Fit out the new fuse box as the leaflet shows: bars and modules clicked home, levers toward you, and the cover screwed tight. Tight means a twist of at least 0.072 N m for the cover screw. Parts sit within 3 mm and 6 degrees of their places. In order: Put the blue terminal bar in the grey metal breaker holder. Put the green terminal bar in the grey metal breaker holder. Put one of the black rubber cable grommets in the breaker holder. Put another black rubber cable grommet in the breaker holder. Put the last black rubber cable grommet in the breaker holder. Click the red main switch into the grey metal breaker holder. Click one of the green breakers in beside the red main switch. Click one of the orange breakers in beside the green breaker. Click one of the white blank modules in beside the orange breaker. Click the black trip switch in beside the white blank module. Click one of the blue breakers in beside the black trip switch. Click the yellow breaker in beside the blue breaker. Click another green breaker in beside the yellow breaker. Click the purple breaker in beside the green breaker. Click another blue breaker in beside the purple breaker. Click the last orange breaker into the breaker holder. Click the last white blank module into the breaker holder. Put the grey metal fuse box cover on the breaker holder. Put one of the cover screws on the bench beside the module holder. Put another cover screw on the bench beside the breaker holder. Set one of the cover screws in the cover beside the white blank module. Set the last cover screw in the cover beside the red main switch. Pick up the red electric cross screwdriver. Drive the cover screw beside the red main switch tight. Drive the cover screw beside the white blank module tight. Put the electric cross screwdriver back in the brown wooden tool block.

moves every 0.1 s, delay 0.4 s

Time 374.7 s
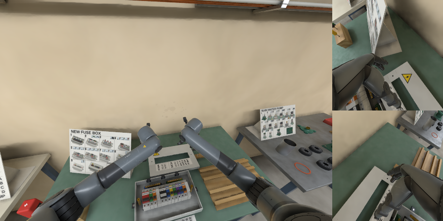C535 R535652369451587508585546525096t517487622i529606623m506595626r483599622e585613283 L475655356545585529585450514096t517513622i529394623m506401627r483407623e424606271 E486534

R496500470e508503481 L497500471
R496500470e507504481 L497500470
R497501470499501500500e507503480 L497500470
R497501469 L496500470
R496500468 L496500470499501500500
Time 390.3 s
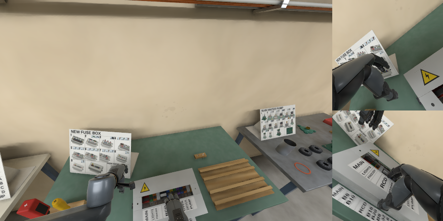C535 R508670289492598520479479595069t517505624i528590625m506589624r483591621e603612249 L449649314501600500522500402070t517496624i528410625m506410625r484410621e379580241 E486534

R499499501500500500500
R499501501
R498502501500500501500
R499502501500500501500
R500502501
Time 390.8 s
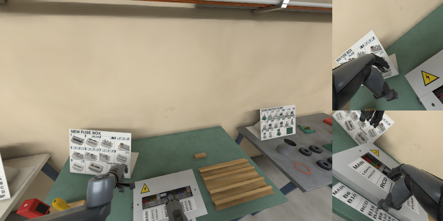C535 R507672289492598519479480596069t517504624i528590625m506589624r483591621e602613249 L449649315501600500522500402070t517496624i528410625m506410625r484410621e379580241 E486534

R500502500
R500501499
R500500499
hold
hold
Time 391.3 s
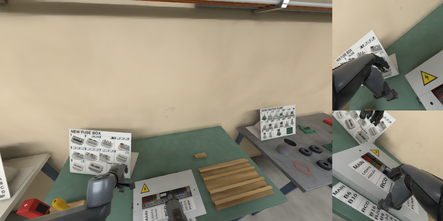C535 R507674289492598518479481596069t517505624i528590625m506589624r483591621e602613250 L449649315501600500522500402070t517496624i528410625m506410625r484410621e379580241 E486534

hold
R501499500501499500500t503541493i499478499m500489499r500493501
R501499500500499500500
hold
R501499499i499478499r499494500
R501500499501500501500
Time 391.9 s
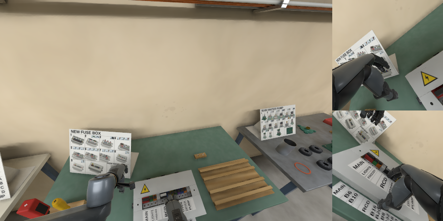C535 R507674289492598518479481596069t517505624i528590625m506589624r483591621e602613250 L449649315501600500522500402070t517496624i528410625m506410625r484410621e379580241 E486534

hold
R500500499500500501500
hold
hold
R500501500t502531497i499483500m500492499r500495500
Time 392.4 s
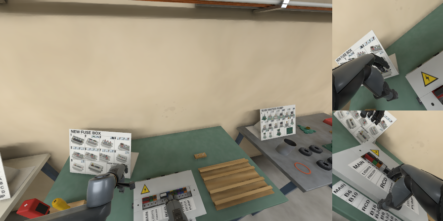C535 R507675289491598517478481596069t517505624i528590625m506589625r483591621e603613250 L449649315501600500522500402070t517496624i528410625m506410625r484410621e379580241 E486534

R500501500500500499500t500511500i500494500m500497500r500498500
Rt500499500i500501500m500501500r500501500
R500501500t500499500i500501500m500501500r500501500
Rt500499500i500502500m500502500r500502500
R500501500t500499500i500502500m500503500r500503500
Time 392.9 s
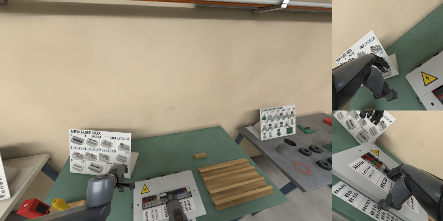C534 R507675289490598517478482596070t517504624i528591625m506590625r483591621e603612250 L449649315501600500522500402070t517496624i528410625m506410625r484410621e379580241 E486534

Rt500495500i501506500m500506500r500505500
Rt500495500i501507500m500507500r500503500
Rt500497500i501507500m500508500r500501500
Ri500503500m500508500
Rt500501500i500498500m500509500
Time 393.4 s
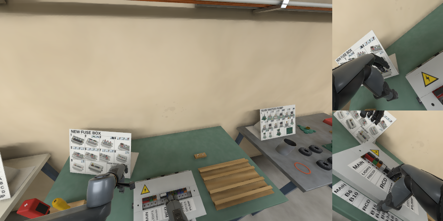C534 R507675289491598517478482596076t517500624i528595625m506591625r483595621e602613250 L449649315501600501522500402070t517496624i528410625m506410625r484410621e379580241 E486534

Ri500496500m500509500
Ri500496500m500510500
Rm500510499
Rm500511499
Rm500511499
Rm500511499
hold
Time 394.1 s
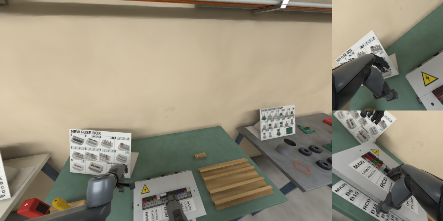C534 R507675289491598517478482596081t517497624i528597625m506594624r483596621e602613250 L449649315501600501522500402070t517496624i528410625m506410625r484410621e379580242 E486534

Rm500511499
hold
R500498503m500512500
R500494503
R499493503m500509500
R499493501m500494500
R500492500m500491500
R501492499m500492500
R501495497506500501500
R501499495513501502500
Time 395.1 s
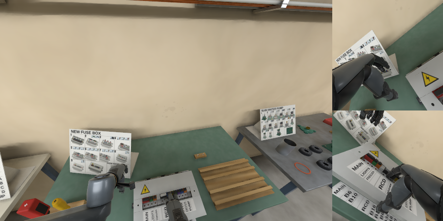C535 R507673289491598516478482596087t517497624i528596625m506605624r483596621e603612249 L449649314501600500522500402070t517496624i528410625m506410625r484410621e379580241 E486534

R501501493517502502500e497503494
R501502492517502502500
R500504494516501502500
R500506496514500502500
R500504498509500502500
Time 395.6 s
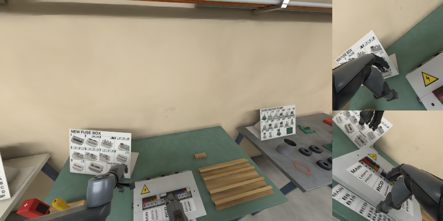C535 R508670288490595528480470593082t517497624i528596625m506596624r483596621e603612247 L449649315501600500522500402070t517496624i528410625m506410625r484410621e379580241 E486534

hold
hold
R500500502
R500500504
R500499504
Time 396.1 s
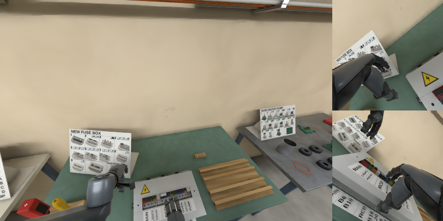C535 R508672286487585550482448584082t517497624i528596625m506596624r483596621e601614246 L449649315501600500522500402070t517496624i528410625m506410625r484410621e379580241 E486534

R499499504
R499499504
R499499504
R499500505t500502500
R499500505
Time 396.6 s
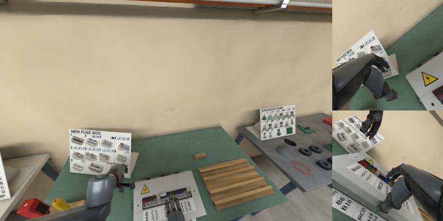C535 R508672287487586550482448584082t517497624i528596625m506596624r483596621e601614247 L449649315501600500522500402070t517496624i528410625m506410625r484410621e379580241 E486534

R499500505
R499500505t500503501
R499500505
R499499505t500504501
R499499505
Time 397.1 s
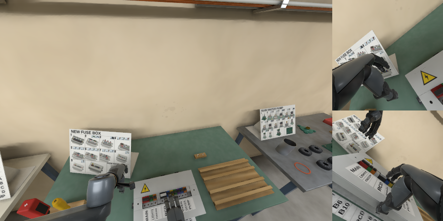C534 R507671290487586550482449584084t517496623i528596625m506596624r483596621e600615248 L449649315501600501522500402070t517496624i528410625m506410625r484410621e379580241 E486534

R499499505
hold
R500500501
hold
Rt500503500
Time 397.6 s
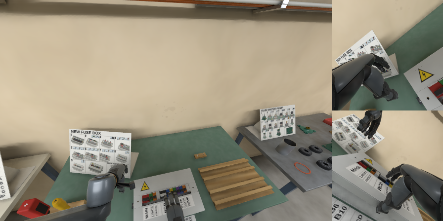C534 R507671292487586550482449584083t517497624i528596625m506596624r483596621e600615249 L449649315501600500522500402070t517496624i528410625m506410625r484410621e379580241 E486534

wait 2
R500500501
R500500502
hold
R499500502
R499500502
R499500503
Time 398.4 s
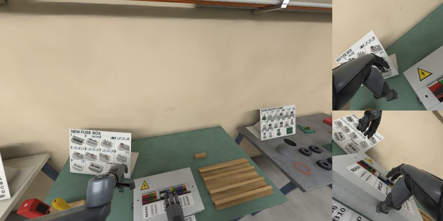C534 R507671293487586550482448584082t517498623i528596625m506596624r483596621e600615249 L449649315501600500522500402070t517496624i528410625m506410625r484410621e379580241 E486534

R500500502
R500500502
R500500502t500502501
hold
hold
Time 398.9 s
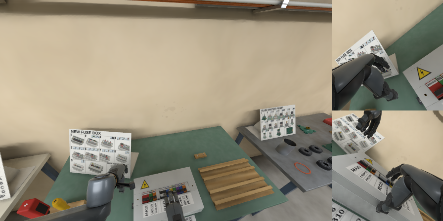C534 R506671294487586550482448584082t517498623i528596625m506596624r483596621e600615249 L449649315501600500522500402070t517496624i528410625m506410625r484410621e379580241 E486534

hold
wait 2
R500500501
hold
Rt500502500
hold
